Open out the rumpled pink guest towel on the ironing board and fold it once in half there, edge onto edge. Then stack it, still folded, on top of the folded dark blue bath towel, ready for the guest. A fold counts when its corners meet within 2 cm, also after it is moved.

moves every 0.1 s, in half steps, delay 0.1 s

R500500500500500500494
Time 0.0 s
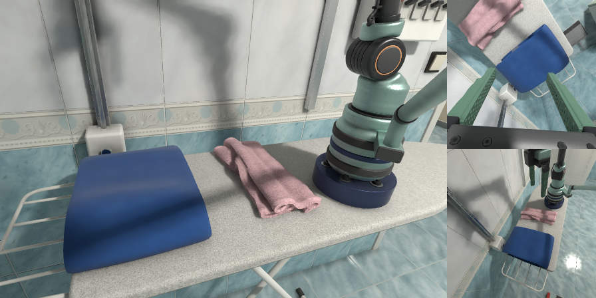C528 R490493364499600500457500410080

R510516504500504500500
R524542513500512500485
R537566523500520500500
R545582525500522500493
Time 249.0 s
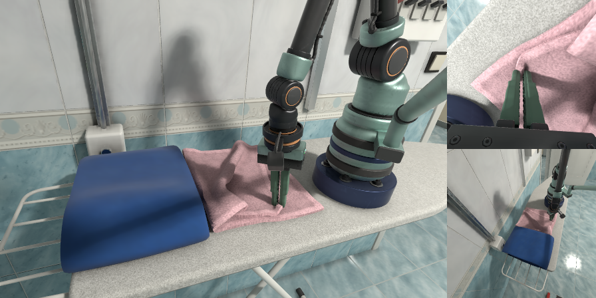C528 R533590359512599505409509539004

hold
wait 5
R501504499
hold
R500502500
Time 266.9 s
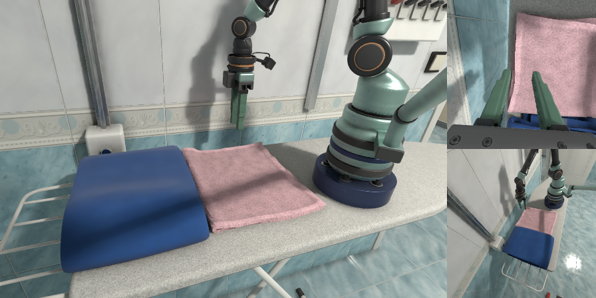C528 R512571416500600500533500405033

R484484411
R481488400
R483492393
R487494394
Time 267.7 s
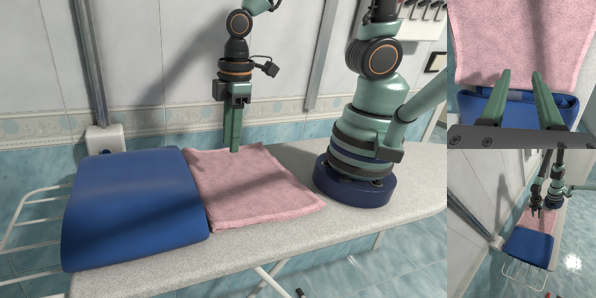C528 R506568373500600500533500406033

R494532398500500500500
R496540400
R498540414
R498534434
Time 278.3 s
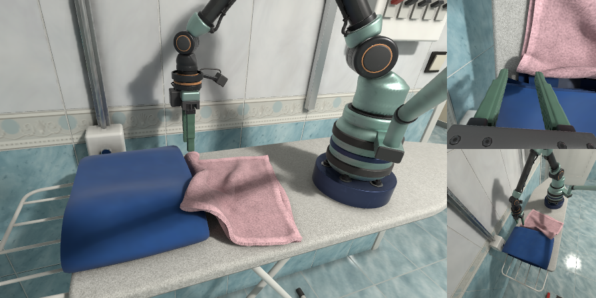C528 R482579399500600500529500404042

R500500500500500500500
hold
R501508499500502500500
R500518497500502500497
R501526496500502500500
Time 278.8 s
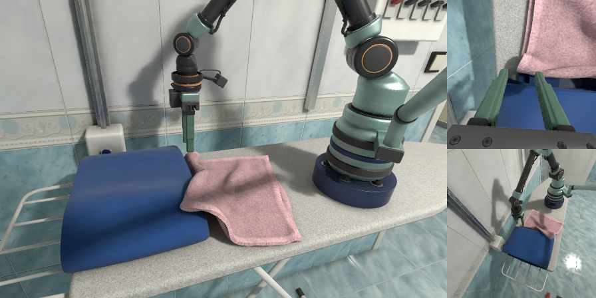C528 R482580399500600500528500404042

R501526496
R504526499
R506524503
R507522504
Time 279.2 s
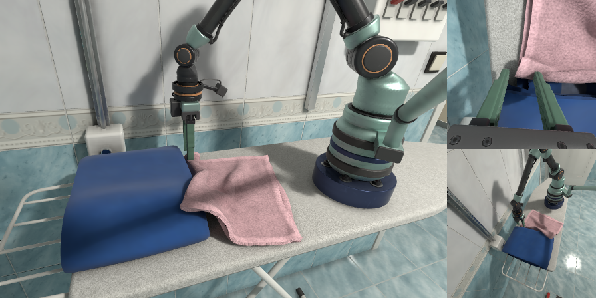C528 R482586398500600500528500404039

R507518501
R506514500
R504510501
R504508501
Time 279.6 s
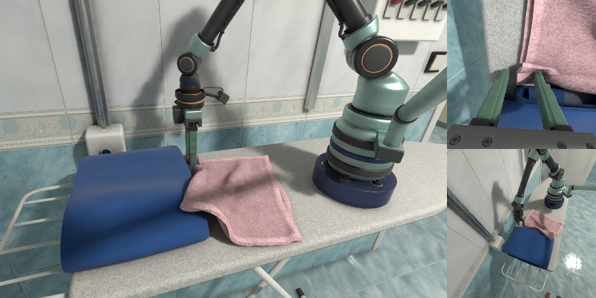C528 R483590399499600500528500404039

hold
hold
hold
R501502499500500500482
hold
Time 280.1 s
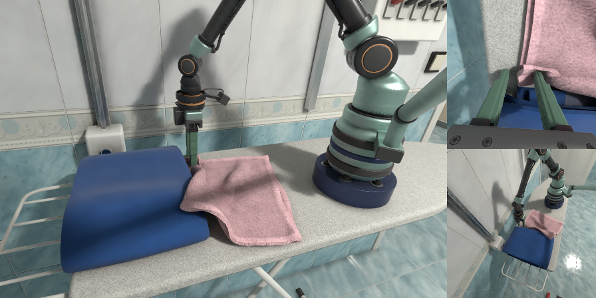C528 R483590399499600500528500404039

hold
hold
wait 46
R499502501500500500490
R499502501500500500490
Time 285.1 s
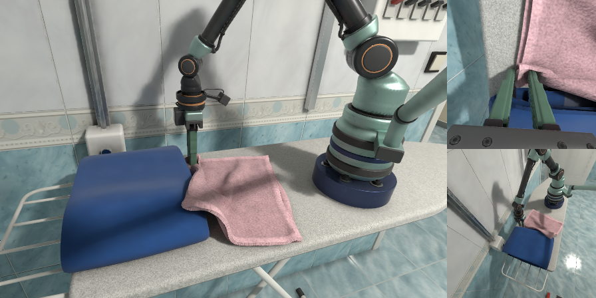C528 R484590399500600500528500404021

R499500501500500500492
R499500501500500500494
hold
hold
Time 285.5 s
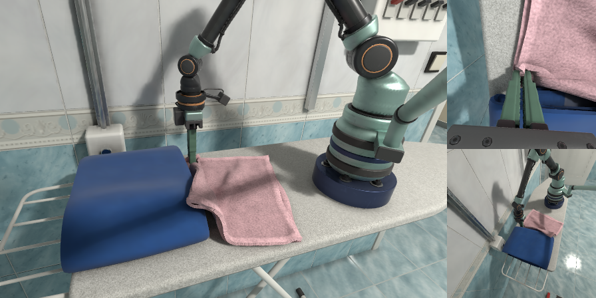C528 R484590399500600500528500404004

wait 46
R500484503
R501466504
R503452503501498501500
R501444504
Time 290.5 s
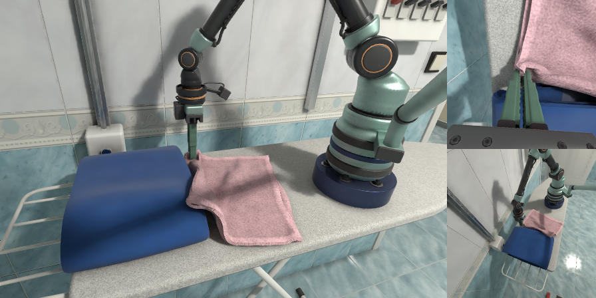C528 R484584399499600500528500404003

R499440504500496500500
R493438504
R484444504500498500500
R477454506500498500500
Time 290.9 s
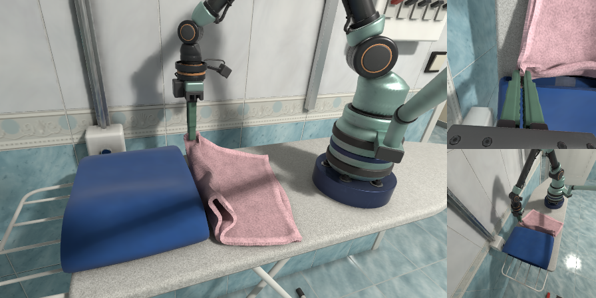C528 R483571400499600500530500405003

R460470503500496500500
R446484500
R446496497500498500500
R453502496500498500500
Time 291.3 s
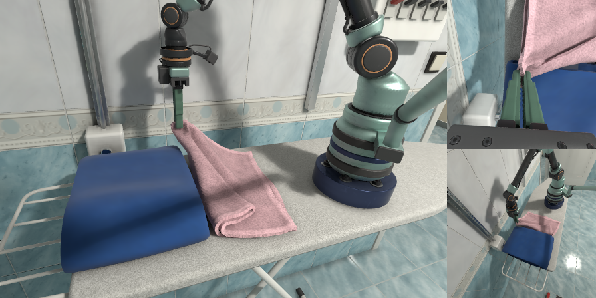C528 R473567400500600500532500405003

R462510496
R467516496
R476520496
R484518496
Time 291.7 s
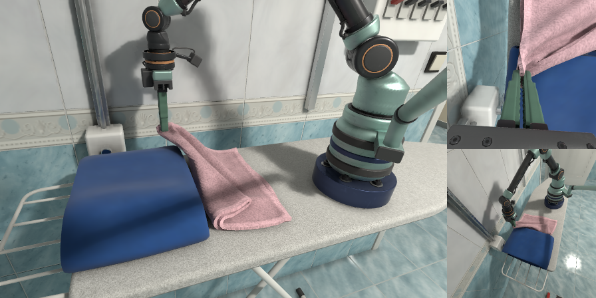C528 R466570399500600500533500405003

R493510499
hold
hold
R487500496
R477498492
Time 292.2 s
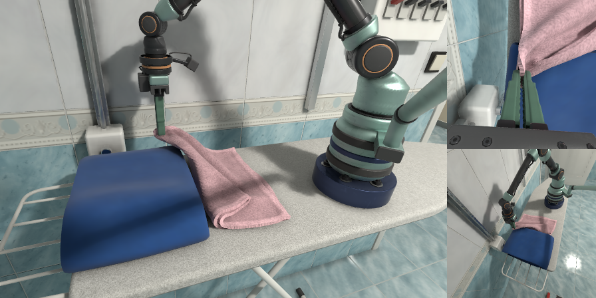C528 R465571399500600500533500405003

R472498489
R469500489
R472502489
R473504490
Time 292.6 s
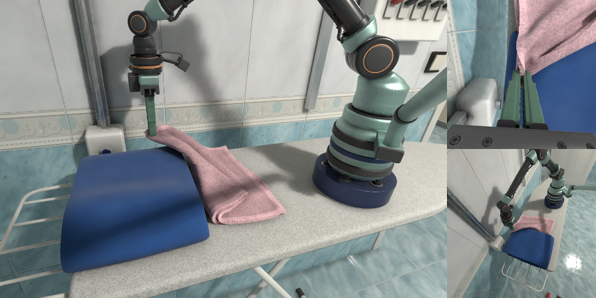C528 R459571396500600500533500405003

R479506493
R486506494
hold
hold
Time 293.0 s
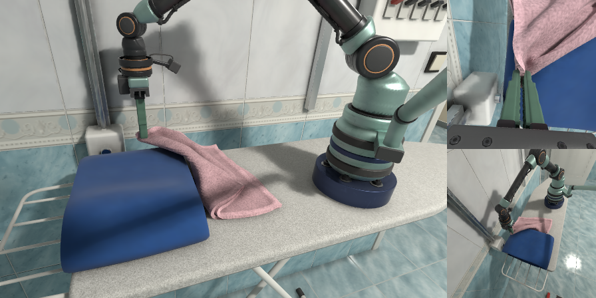C528 R455572395500600500532500405003

R497500500
hold
hold
hold
R500500500500500500523
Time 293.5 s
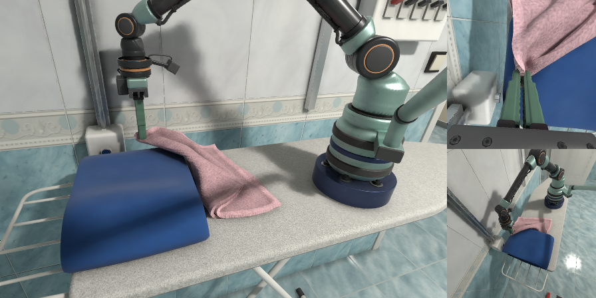C528 R455572395500600500533500405003

hold
hold
hold
hold
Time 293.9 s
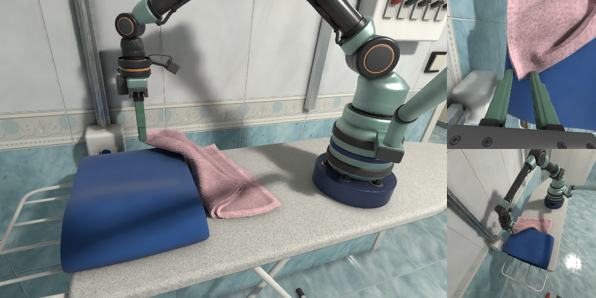C528 R455572395500600500533500405026

hold
R500474500
R501450499
R508448494500504500500
R523462486500510500505
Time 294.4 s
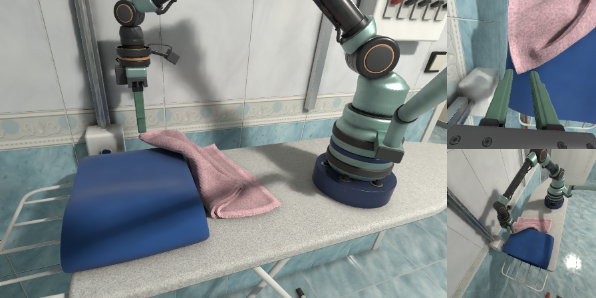C528 R455564394499600500532500405026

R551474466500520500500
R579482449500532500508
R597488439499540499500
R603492439500544497500
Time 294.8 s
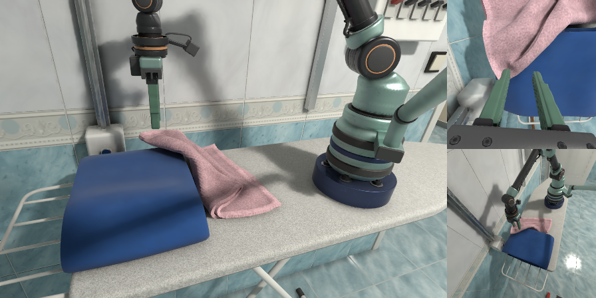C528 R470560385499600500511500401034

R597500445500544497500
R589508450500542497500
R585518455500544497500
R585526457501546499500
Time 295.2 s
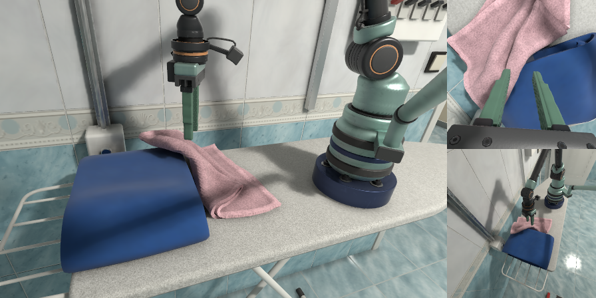C528 R490561374500600500478500402034

R585536457501546499500
R581540459501544499500
R568538466501540499500
R552532476501532499500
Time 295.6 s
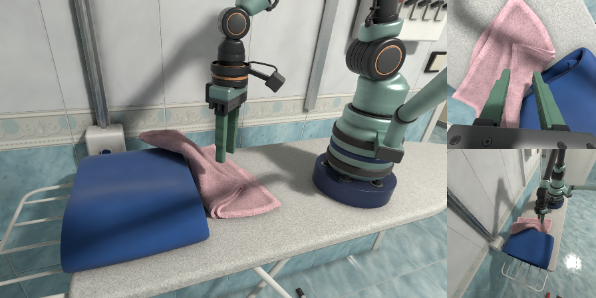C528 R507569365500600500448500415034

R530520487501518499500
R510506496
R501500499500500500500
hold
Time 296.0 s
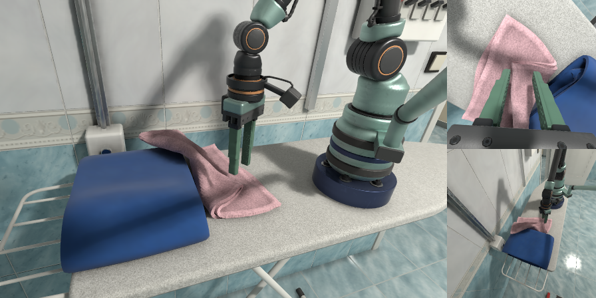C528 R511572363500600500441500419034

R499502501
R496510507499498504500
R492522514499496510500
R489530517497496514500
R489534520499494516500
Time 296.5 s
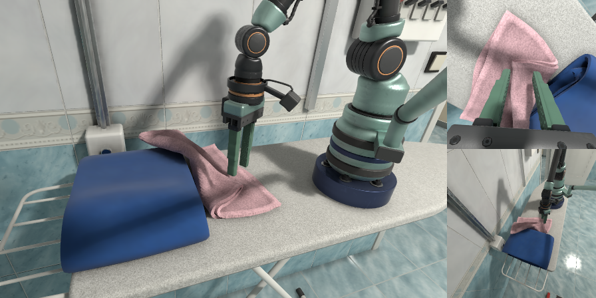C528 R510575365496600499443497418034

R490530518499494516500
R492522514499496513500
R494512508
hold
